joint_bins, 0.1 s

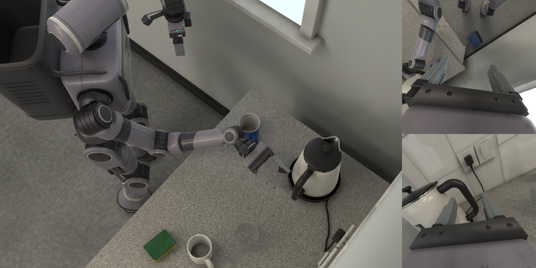R joints 33 -1 10 85 115 48 64, 623 -453 156, 64 -76 -6, -75 -61 -26, 58. L joints 131 1 -85 72 -51 106 -101, 340 -32 373, 0 0 -100, 0 100 0, 94. Torso joints 425. Camera 423 -1045 1756, -2 43 -90, 100 -7 -6

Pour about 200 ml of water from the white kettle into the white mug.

126 130 128 127 128 122 132 146 128 128 128 128 128 128 128 255 128
